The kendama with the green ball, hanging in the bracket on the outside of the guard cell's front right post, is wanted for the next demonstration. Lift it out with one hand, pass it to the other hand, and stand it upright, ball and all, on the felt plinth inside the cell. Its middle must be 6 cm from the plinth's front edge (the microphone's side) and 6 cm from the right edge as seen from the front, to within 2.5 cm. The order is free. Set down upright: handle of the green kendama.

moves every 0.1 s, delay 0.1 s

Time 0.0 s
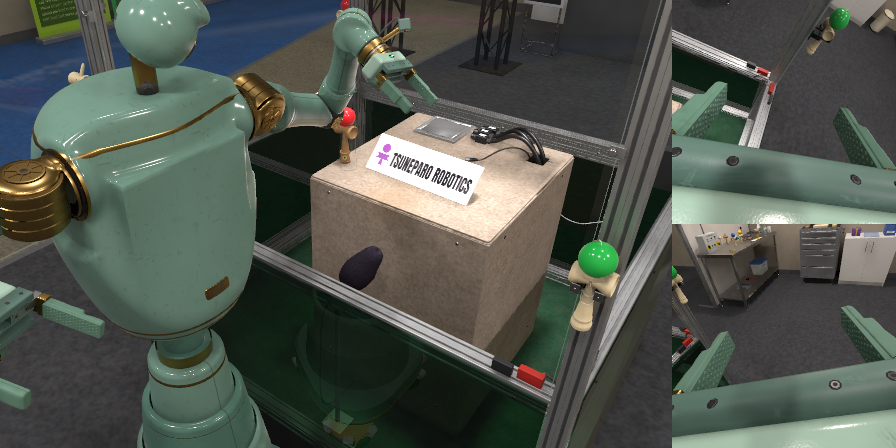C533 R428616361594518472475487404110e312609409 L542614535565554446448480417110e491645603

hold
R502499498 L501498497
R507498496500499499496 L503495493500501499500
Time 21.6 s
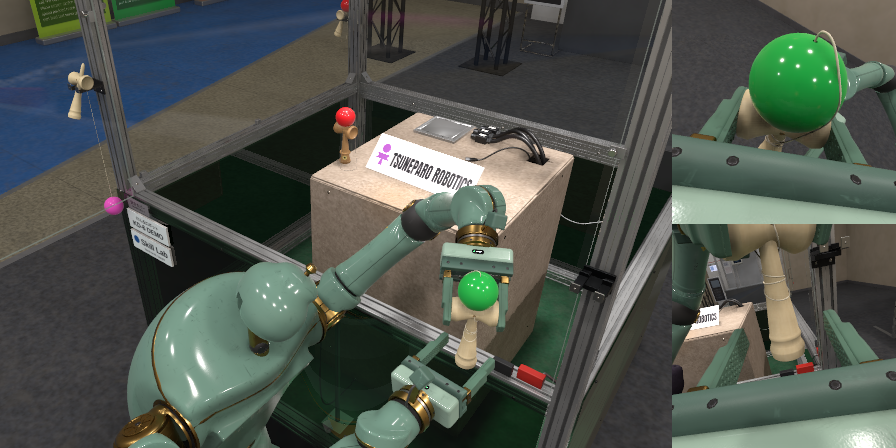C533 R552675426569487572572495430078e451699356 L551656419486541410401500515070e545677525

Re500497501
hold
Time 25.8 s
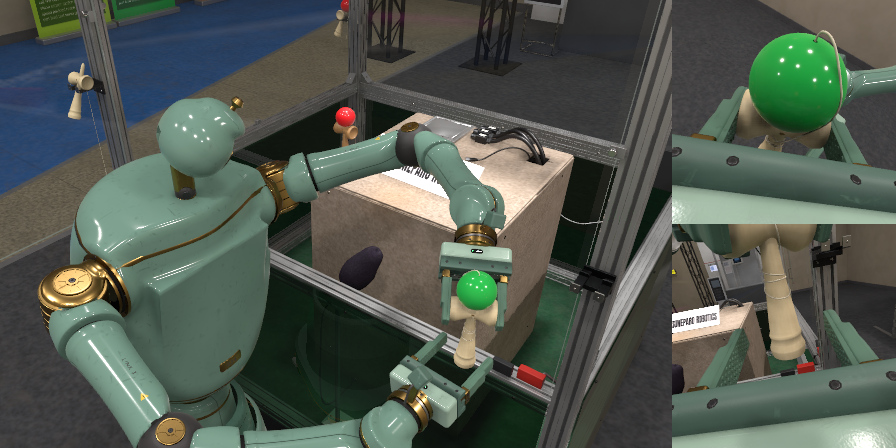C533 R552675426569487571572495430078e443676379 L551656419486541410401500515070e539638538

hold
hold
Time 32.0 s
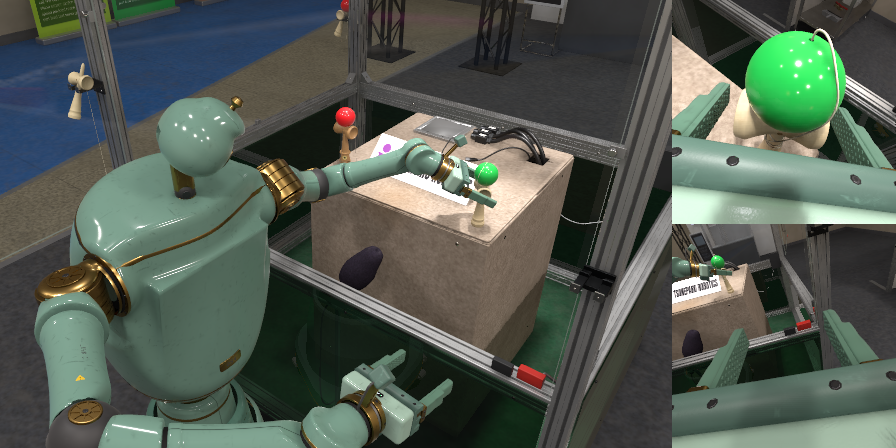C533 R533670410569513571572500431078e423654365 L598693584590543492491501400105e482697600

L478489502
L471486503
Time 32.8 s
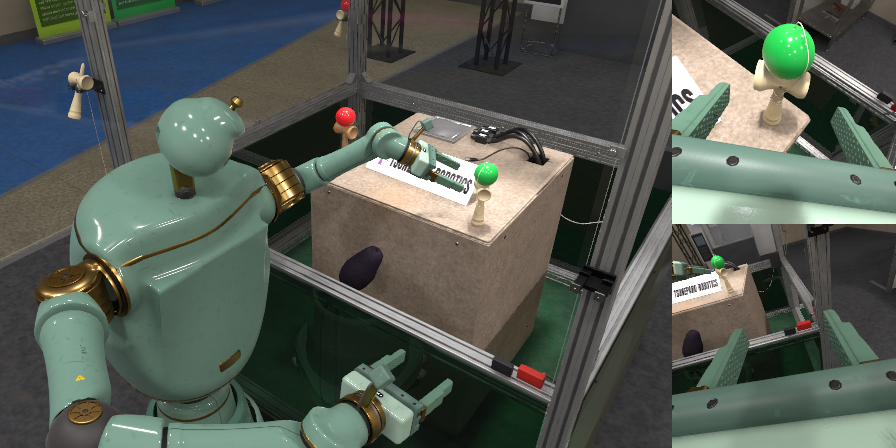C533 R533669410569513572572500431078e423654365 L576682586590543492491501400105e466698601

L496498501
hold
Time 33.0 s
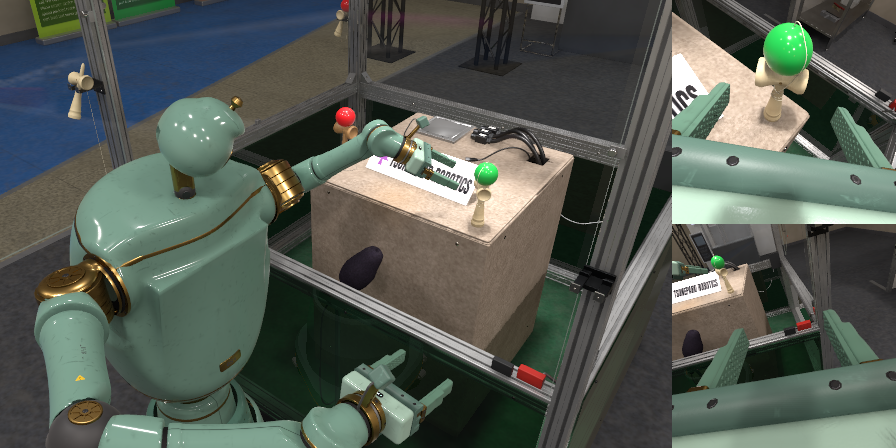C533 R533670410569513572572500431078e423654365 L574681586590543492491501400105e465698601

hold
hold
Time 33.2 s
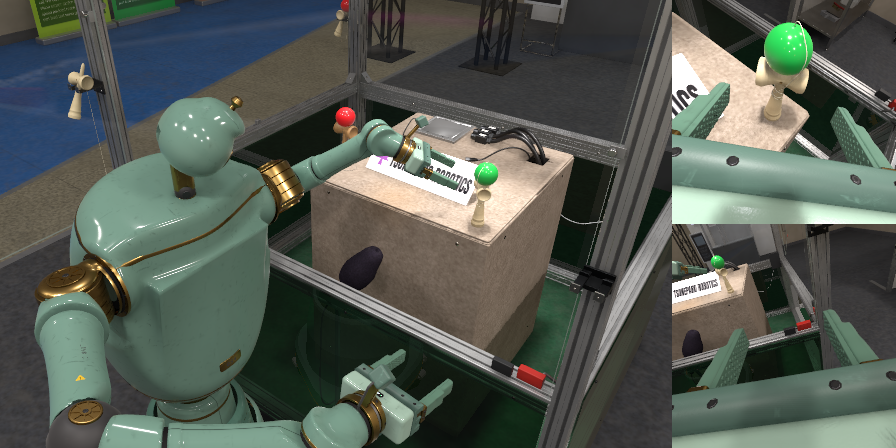C533 R533670410569513572572500431078e423654365 L574681586590543492491501400105e465698601

hold
hold
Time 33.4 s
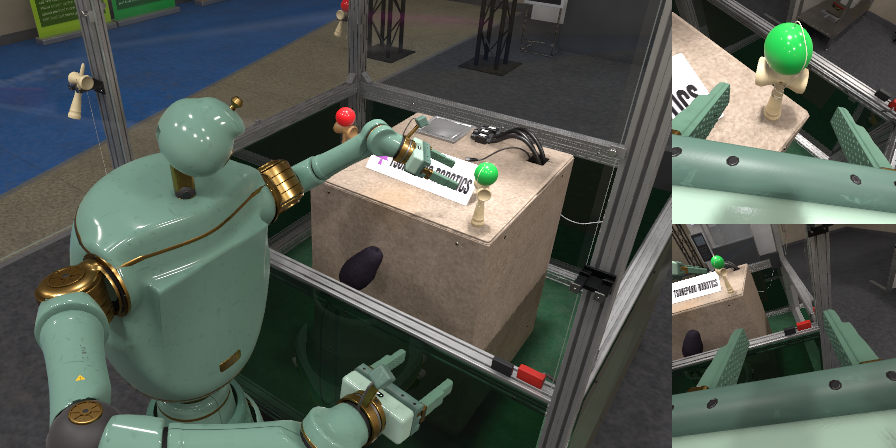C533 R533670410569513572572500431078e423654365 L574681586590543492491501400105e465698601

hold
hold
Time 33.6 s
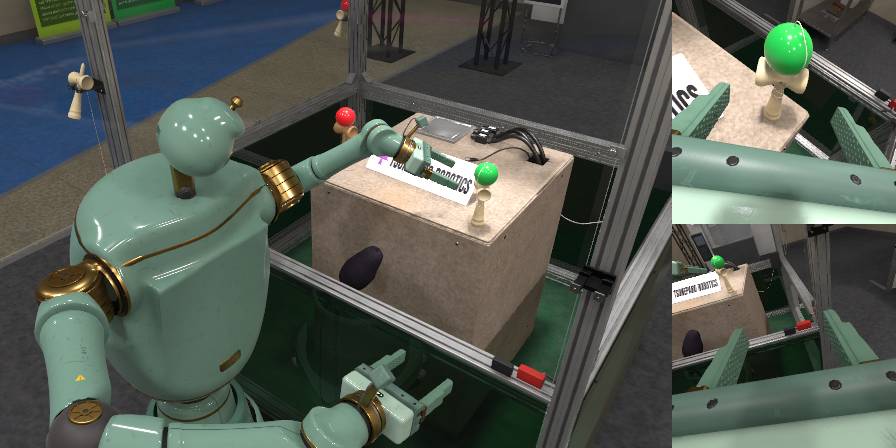C533 R533670410569513572572500431078e423654365 L574681586590543492491501400105e465698602

hold
hold
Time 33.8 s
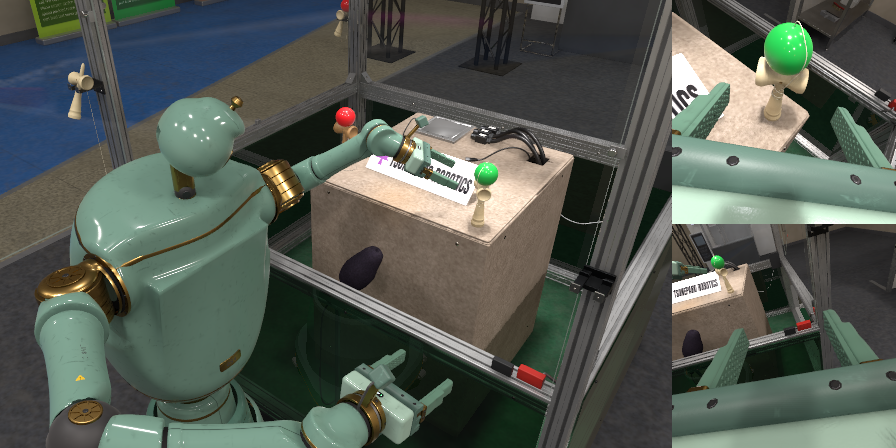C533 R533669410569513572572500431078e423654365 L574681586590543492491501400105e465698602

done
